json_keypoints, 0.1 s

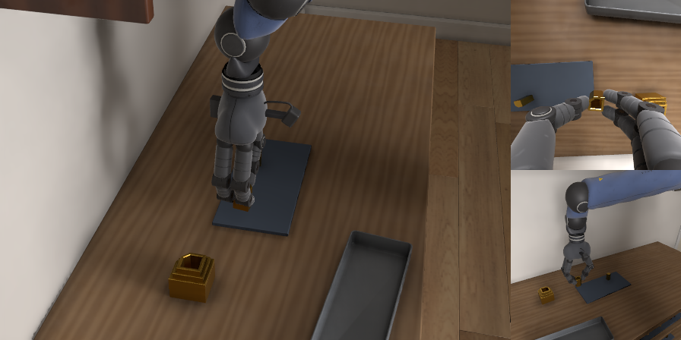R 717 -131 101, -1 1 -100, 24 97 0, 21, tips 0 -22 176, 15 22 178, -15 21 178. Camera 635 784 833, 6 -79 -61, -100 -8 1
{"arm": {"points": [718.1, -131.8, 221.4, 712.4, -150.8, 101.3, 722.2, -111.3, 101.5], "thumb": [0.0, -21.7, 176.3], "index": [15.2, 21.8, 178.1], "middle": [-15.2, 21.3, 177.7]}}

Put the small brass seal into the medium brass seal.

{"arm": {"points": [722.6, -121.4, 225.0, 721.5, -133.3, 104.9, 723.7, -107.6, 105.1], "thumb": [0.0, -11.0, 172.0], "index": [15.2, 13.7, 174.8], "middle": [-15.2, 13.4, 174.9]}}
